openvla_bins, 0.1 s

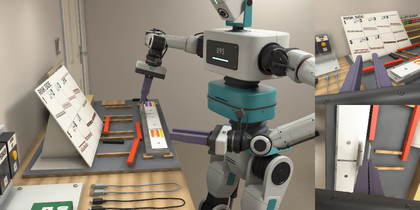R -65 -20 1583, -26 93 25, -96 -23 -15, 0. L 54 91 1115, -94 -9 32, 33 -27 90, 24. Base. Camera 531, -1 -96 -28

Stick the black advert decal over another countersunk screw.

135 131 122 128 129 126 0 128 128 128 128 128 128 48 128 128 128
